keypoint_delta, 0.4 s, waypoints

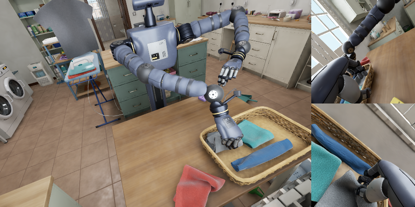R 224 533 380, 0 100 0, 35 0 -94, 3, tips 19 32 125, 25 51 126, 5 50 126, -10 43 56, -22 42 51. L 289 420 669, -31 88 -36, 59 47 66, 30, tips 15 -25 124, 24 -69 125, 7 -69 125, -10 -40 66, -21 -39 59. Base. Camera 584, -9 59 80, 99 15 0

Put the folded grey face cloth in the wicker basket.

R501508496503500496499500504t499531488i495486494m500487492r500500500l500500500 L500500500503502503497498497t500500500i500500500m500501500r500500499l500500500 B500500500
